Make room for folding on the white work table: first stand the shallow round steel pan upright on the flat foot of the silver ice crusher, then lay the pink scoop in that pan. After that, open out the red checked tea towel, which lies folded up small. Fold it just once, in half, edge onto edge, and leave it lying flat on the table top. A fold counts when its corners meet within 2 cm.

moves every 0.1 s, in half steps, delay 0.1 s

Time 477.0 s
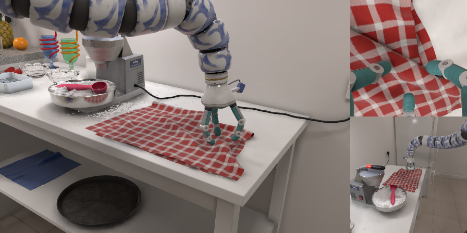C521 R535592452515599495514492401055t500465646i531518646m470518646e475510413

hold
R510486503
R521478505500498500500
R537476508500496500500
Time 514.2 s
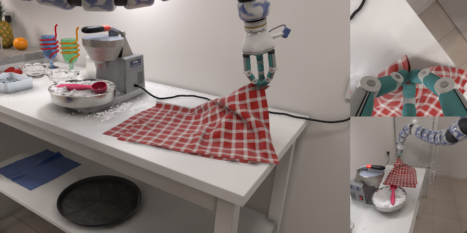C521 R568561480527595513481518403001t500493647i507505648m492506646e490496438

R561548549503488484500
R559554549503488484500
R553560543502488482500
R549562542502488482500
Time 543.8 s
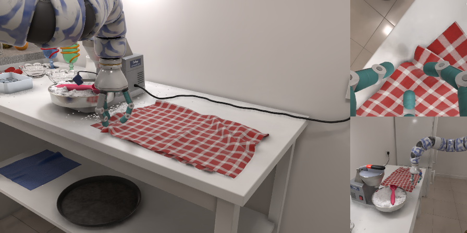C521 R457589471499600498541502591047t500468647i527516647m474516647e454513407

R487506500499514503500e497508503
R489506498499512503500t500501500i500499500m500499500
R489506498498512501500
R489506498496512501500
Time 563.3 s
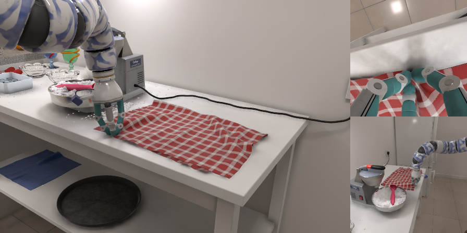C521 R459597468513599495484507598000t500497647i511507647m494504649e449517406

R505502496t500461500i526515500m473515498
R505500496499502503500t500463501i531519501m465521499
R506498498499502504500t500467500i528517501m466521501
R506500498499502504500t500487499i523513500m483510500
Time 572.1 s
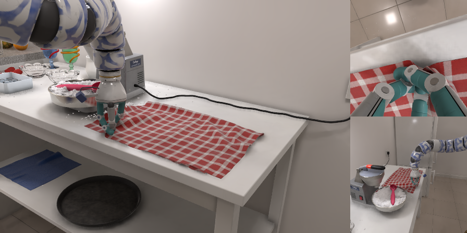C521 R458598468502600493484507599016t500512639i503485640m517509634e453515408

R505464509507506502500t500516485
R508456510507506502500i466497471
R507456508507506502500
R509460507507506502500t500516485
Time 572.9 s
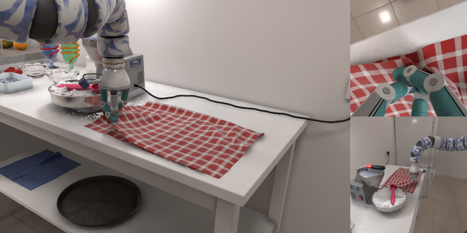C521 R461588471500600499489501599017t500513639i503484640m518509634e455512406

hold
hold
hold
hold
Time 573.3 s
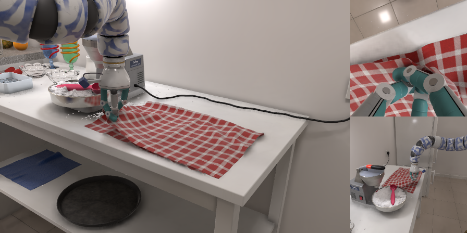C521 R461588471500600500489500599017t500513639i502484639m518509634e455512406

hold
hold
hold
hold
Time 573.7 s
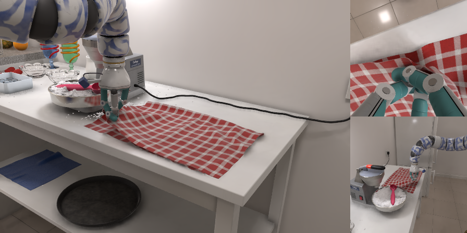C521 R461588471500600500489500599019t500514639i502483639m519508634e455512406

hold
hold
hold
Ri467499473
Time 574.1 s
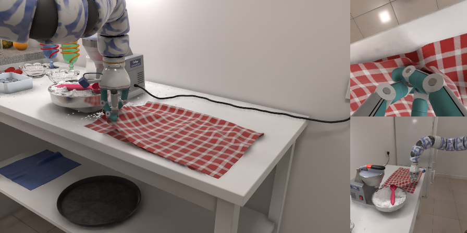C521 R461588471500600500489500599019t500514639i502483639m519508634e455512406

hold
hold
hold
hold
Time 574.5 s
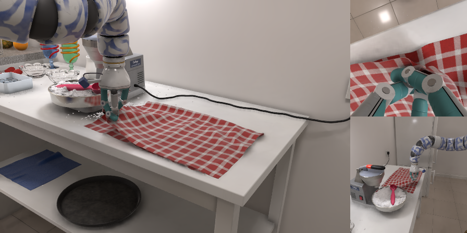C521 R461588471500600500489500599020t500514638i501482638m520508633e455512406

Rm508476483
hold
hold
hold
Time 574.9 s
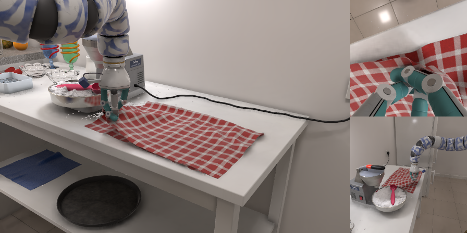C521 R461588471500600500489500599020t500514638i501482638m520508633e455512406

hold
Rm508476483
hold
hold
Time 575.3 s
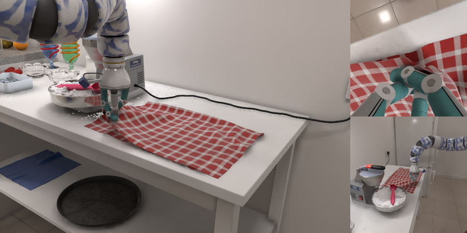C521 R461588471500600500489500599020t500514639i500482638m520507633e455512406

hold
Rt500514487
hold
hold
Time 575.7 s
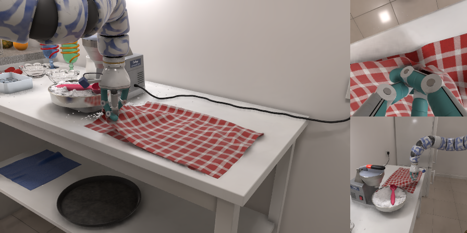C521 R461588471500600500489500599021t500514638i500481638m521507633e455512406

Rt500514486
hold
hold
hold
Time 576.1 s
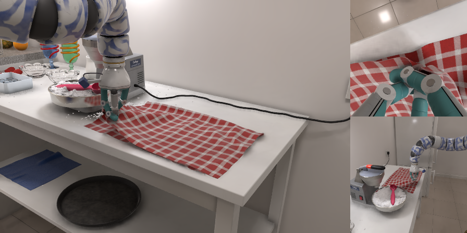C521 R461588471500600500489500599021t500514638i500481637m521507633e455512406

Ri469501475
hold
hold
Rt500513487
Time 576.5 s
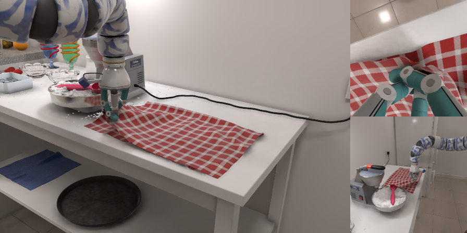C521 R461588471500600500489500599021t500515638i500481637m521507633e455512406

hold
hold
hold
Rt500514487
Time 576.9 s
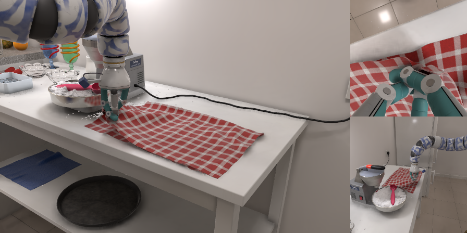C521 R461588471500600500489500599021t500514638i500481637m521507633e455512406

hold
R504492505t500514486
R515478514
R529462524
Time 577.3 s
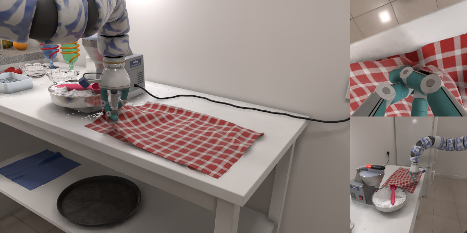C521 R461587471500600500489500599022t500515638i500481637m521507632e456511407

R540448531t500513487
R544444536
R543444538e535468541
R540450543
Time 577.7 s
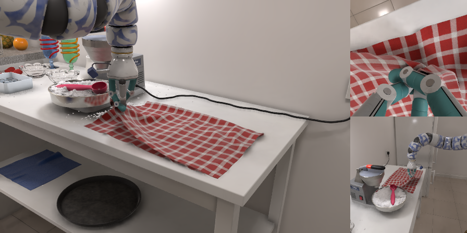C521 R468580476500600500489500599022t500515638i500480637m521507632e461507412

R534458550
R524470551
R517476549
R513482542
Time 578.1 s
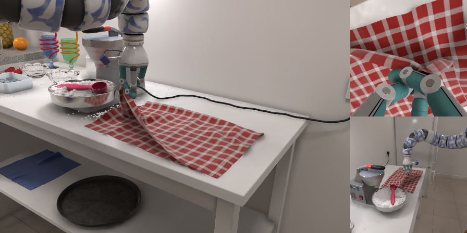C521 R473573484499600500490500599022t500514638i499480637m521507632e464504421

R507488527
hold
hold
hold
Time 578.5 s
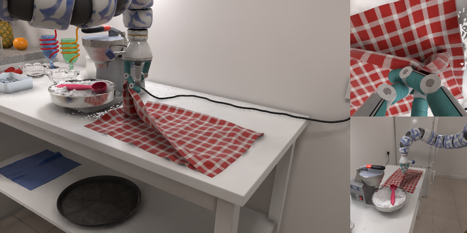C521 R475572489500600500489500599022t500515638i500480637m521507632e465504424

hold
hold
hold
hold
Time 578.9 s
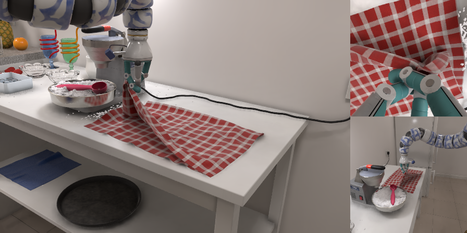C521 R475572489500600500489500599022t500515638i499480637m521507632e465504424

hold
hold
hold
hold
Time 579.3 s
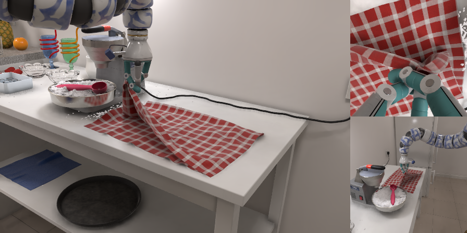C521 R475572489500600500489500599023t500515638i499480637m521506632e465504424

hold
hold
hold
hold
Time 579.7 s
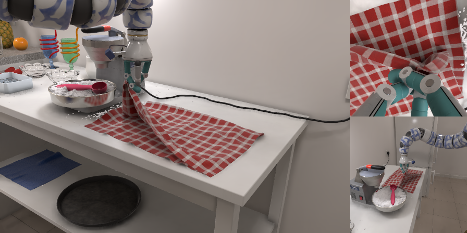C521 R475572489500600500489500599022t500515638i499480637m521506632e465504424

hold
hold
hold
hold
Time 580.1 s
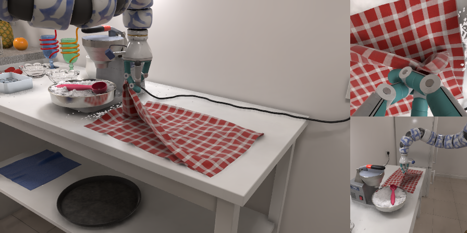C521 R475572489500600500489500599023t500515637i499480637m522506632e465504424

hold
hold
hold
hold
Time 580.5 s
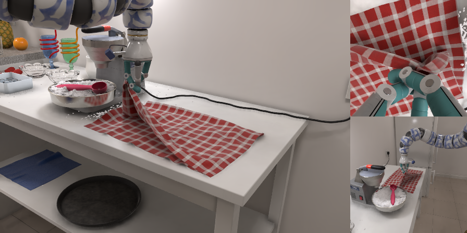C521 R475572489500600500489500599023t500515638i499480637m522506632e465504424

hold
hold
hold
hold
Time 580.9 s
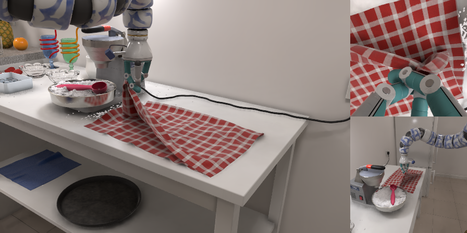C521 R475572489500600500489500599023t500515638i499480636m522506632e465504424

hold
Rt500513488
hold
hold
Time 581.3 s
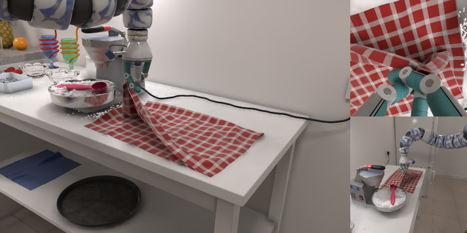C521 R475572489500600500489500599023t500515638i499480636m522506632e465504424

Rt500513487
hold
hold
hold
